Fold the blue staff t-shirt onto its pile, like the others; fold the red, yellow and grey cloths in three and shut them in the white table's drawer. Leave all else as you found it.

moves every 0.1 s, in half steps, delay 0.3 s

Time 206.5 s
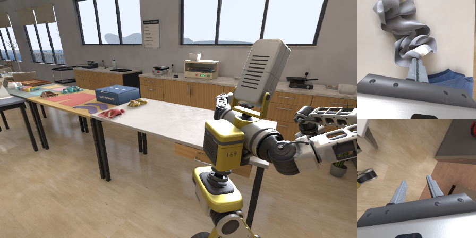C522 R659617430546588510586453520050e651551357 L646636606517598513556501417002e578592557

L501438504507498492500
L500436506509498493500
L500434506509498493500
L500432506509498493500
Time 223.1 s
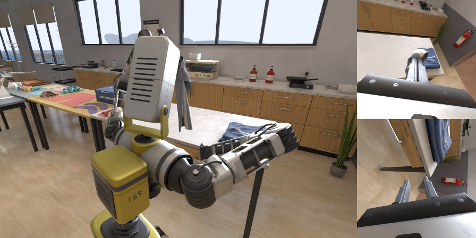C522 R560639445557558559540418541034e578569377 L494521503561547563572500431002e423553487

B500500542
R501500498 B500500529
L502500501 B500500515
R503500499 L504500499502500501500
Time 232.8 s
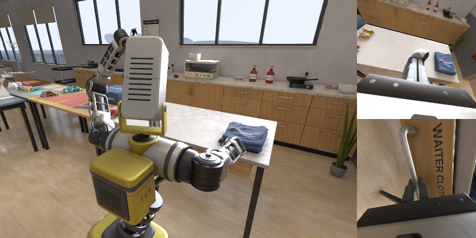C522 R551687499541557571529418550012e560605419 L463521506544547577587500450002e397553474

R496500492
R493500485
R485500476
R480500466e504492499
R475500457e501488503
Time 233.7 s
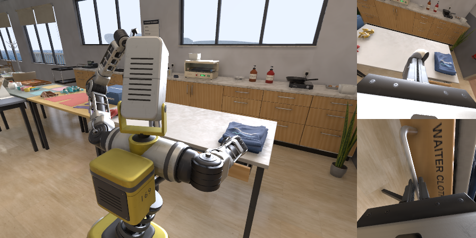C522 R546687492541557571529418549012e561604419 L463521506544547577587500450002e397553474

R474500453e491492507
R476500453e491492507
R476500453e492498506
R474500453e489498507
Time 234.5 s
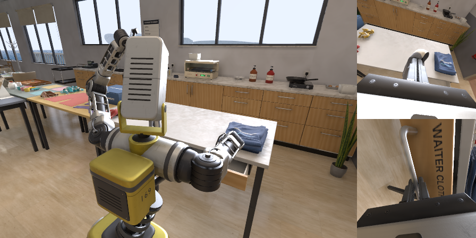C522 R535687473541557571529418549012e558600421 L463521506544547577587500450002e397553474

R477500456e488510504
R480500459e490508503
R484500467
R488500474
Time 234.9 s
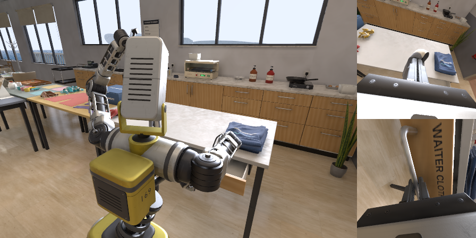C522 R530687465541557571529418549012e555601423 L463521506544547577587500450002e397553474

R493500483
hold
hold
hold
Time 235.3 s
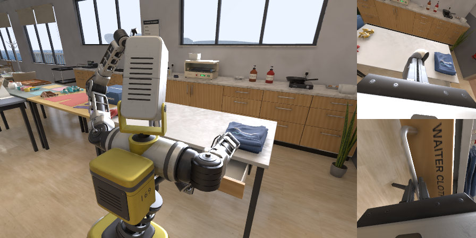C522 R527687460541557571529418549012e554602423 L463521506544547577587500450002e397553474

R490500480
R484500467
R482500462
R484500467e483510505
R490500475e488506504
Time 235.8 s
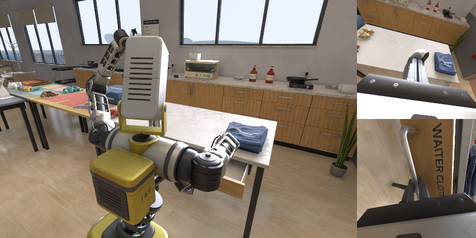C522 R526687458541557571529418549012e554603423 L463521506544547577587500450002e397553474

hold
hold
hold
R492500480
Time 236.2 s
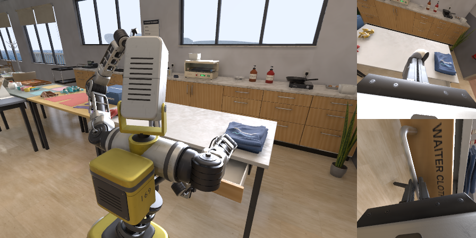C522 R523687453541557571529418549012e551605424 L463521506544547577587500450002e397553474

R484500467
R482500462
R485500465
R490500475
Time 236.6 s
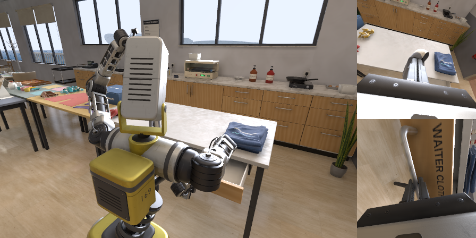C522 R522687451541557571529418549012e551606424 L463521506544547577587500450002e397553474

hold
hold
hold
R495500483
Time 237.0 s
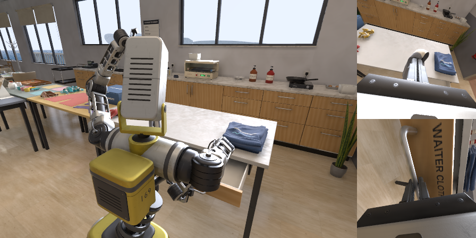C522 R519687446541557571529418549012e549609424 L463521506544547577587500450002e397553474

R490500475
R484500467
R484500467
R492500476
hold
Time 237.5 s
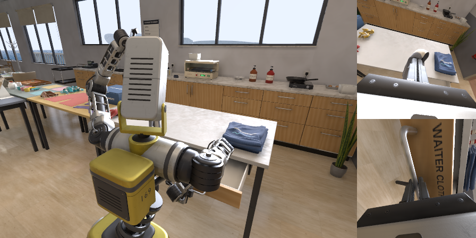C522 R518687444541557571529418549012e548610424 L463521506544547577587500450002e397553474

hold
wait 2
R501500492498500499534
R499498491
R495488490
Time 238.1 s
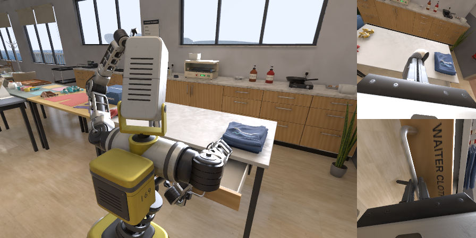C522 R516687441541557571529418549012e547612424 L463521506544547577587500450002e397553474

R493476489
R495466490e488476511
R496464492499502502500e489468513
R498458499497506508500e503458510 L506502502
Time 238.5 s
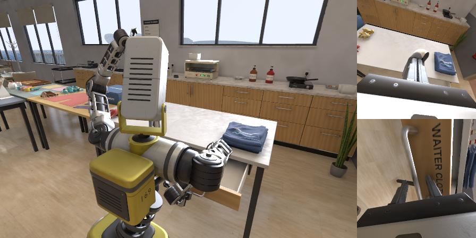C522 R515685439541558571529418550046e547612424 L463521506544547577587500450002e397553474

R502450507497510514505e514442507 L514502503
R509446518497512516500e532434499 L524504504
R512442526495512515500e543436487 L532506507
R515438531495512515497 L541508510
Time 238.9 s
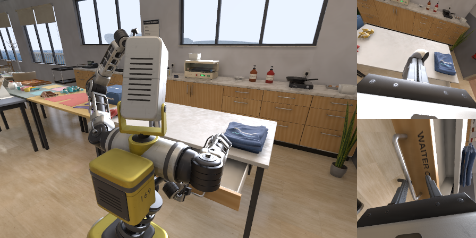C522 R515676438541560569534420550046e546605426 L464521506544547577587500450002e397553474

R515434535496510518500 L547508512
R518430540496510518500 L549510511
R518430540497512516500 L551510512
R514430539497512516500 L549510511500502500500
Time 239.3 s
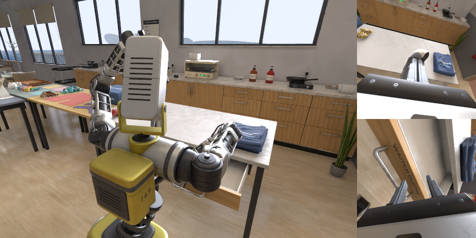C522 R517662444539568563548427549048e555590424 L471523508544547577587500450002e401552475

R513432536497512516500 L547510510
R511434534503512516500 L543510509
R510436531511512517505e521468469 L539510510
R508436531520514516500e515472476 L537508509
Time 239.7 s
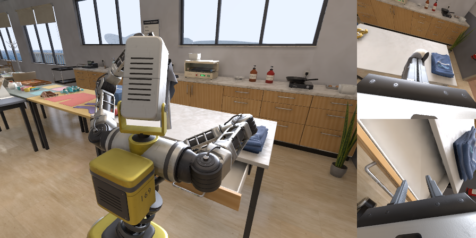C522 R521647453535574557561436546048e566577415 L482525510545547576586500449002e408551477

R506434532524516515497 L535508508
R504436531527516514500 L535510508
R504436531527516514500 L535510508
R504436531527516514500 L533510508
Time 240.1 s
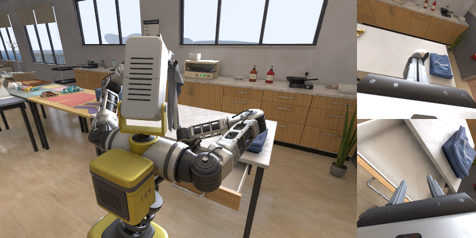C522 R523632460532572561573440533053e571570409 L491527512545547576586500449002e415551477

R504436531527516514500 L534510506
R502436530529516514500e498484495 L533510508
R501436528527514514500e495482496 L533512508
R498436529527514514500e494484500 L533512508
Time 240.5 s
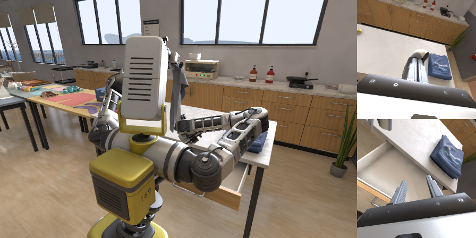C522 R524618467533562571582444511050e572567406 L499529514545547576586500449002e420551478

R500436530526516516500 L533510508
R498438529526516516500 L532510507
R498438529527516514500 L532512507
R497438527527516514500 L532512507
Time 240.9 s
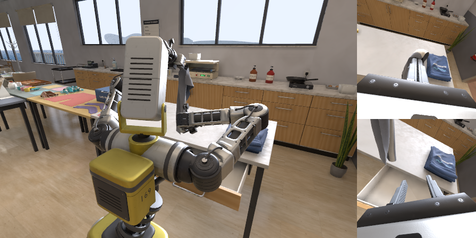C522 R524603473535550579588453490050e572564405 L507532515545547576586500449002e426551478

R495438526527516514500 L532512507
R493438525527514514500 L532512505
R495440526527514514500 L530512506
R495444521525514513500e477482511 L528512506
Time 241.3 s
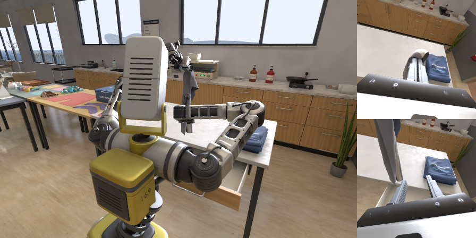C522 R524589479541538583590468470050e569562407 L514534517545547576586500449002e431552478

R493452519521512512500e475472506 L523510506
R495462515516510508500e476474502 L518508504
R497474509513508507500e483480500 L512506502
R499486504e492488499 L508502501
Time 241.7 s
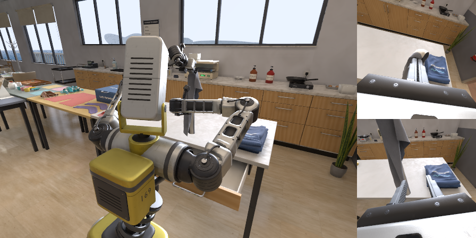C522 R522576485547526585588484456050e564559410 L521537518545547576586500449002e436552477

hold
hold
hold
hold
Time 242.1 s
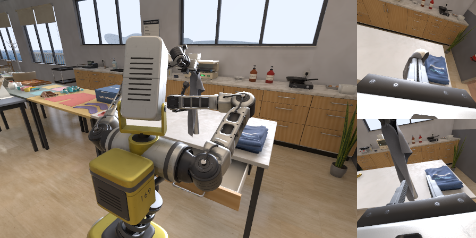C522 R522571486550521584587491451050e560554410 L523538519545547576586500449002e438553477

hold
hold
hold
hold
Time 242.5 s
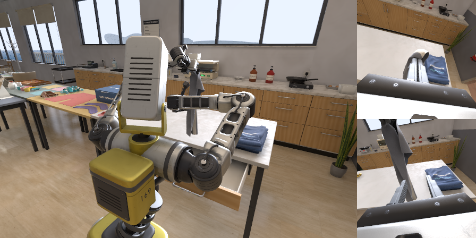C522 R522572486550521584587491451050e560554410 L523538519545547576586500449002e439553477

hold
hold
hold
hold
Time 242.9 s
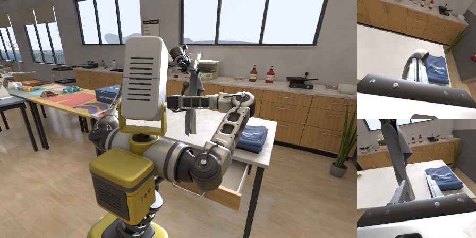C522 R522572486550521584587491451050e560554410 L523538519545547576586500449002e439553477

hold
hold
hold
hold
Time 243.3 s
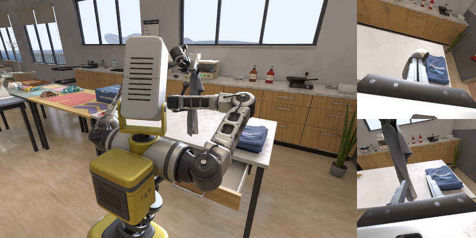C522 R522572486550521584587491451050e560554410 L523538519545547576586500449002e439553477

hold
hold
hold
hold
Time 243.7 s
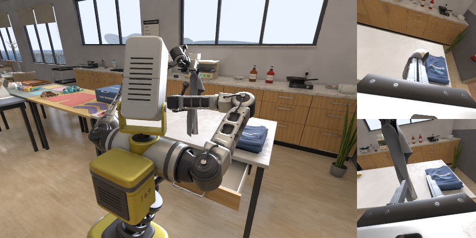C522 R522572486550521584587491451050e560554410 L523538519545547576586500449002e438553477

hold
hold
hold
hold
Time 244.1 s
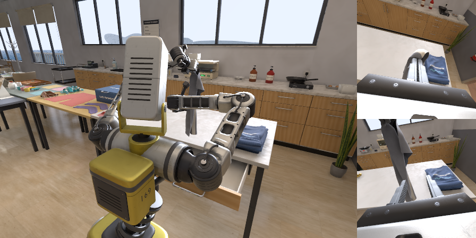C522 R522572486550521584587491451050e560554410 L523538519545547576586500449002e439553477

hold
hold
hold
hold
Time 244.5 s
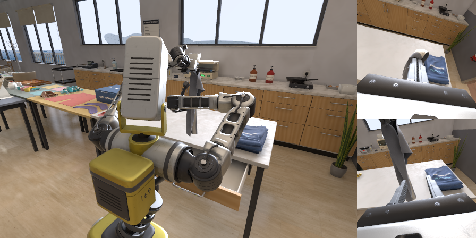C522 R522572486550521584587491451050e560554410 L523538519545547576586500449002e439553477

hold
hold
hold
hold
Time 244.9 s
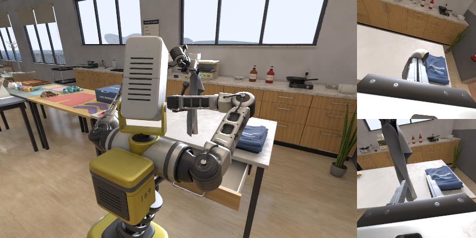C522 R522572486550521584587491451050e560554410 L523538519545547576586500449002e439553477

hold
hold
hold
hold
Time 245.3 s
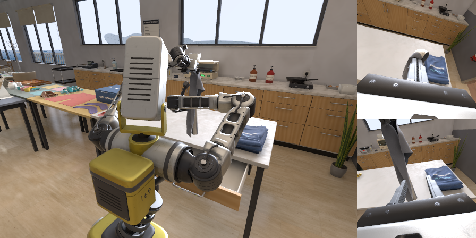C522 R522572486550521584587491451050e560554410 L523538519545547576586500449002e439553477

hold
hold
hold
hold
